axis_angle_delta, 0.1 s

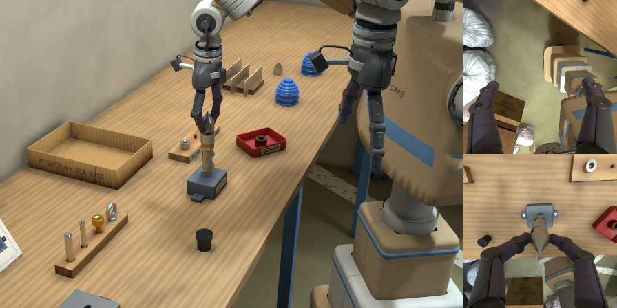R 462 -116 175, 0 0 -100, -58 -82 0, 24, tips 0 -21 146, 0 20 146. L 279 300 345, 0 0 -100, 0 -100 0, 126, tips 0 75 146, 0 -74 147. Base. Camera 595 1052 753, -14 -86 -49, -99 15 3

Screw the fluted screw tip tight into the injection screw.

right position: 0.0 0.1 0.1; rotation: 0.00 0.00 -1.00 23.5; gripper: 0.9; thumb: 0.0 1.1 -0.4; index: 0.0 -1.7 -0.6
left position: 0.0 0.0 0.0; rotation: 0.60 -0.80 0.01 0.1
base: 0.0 0.0 0.0
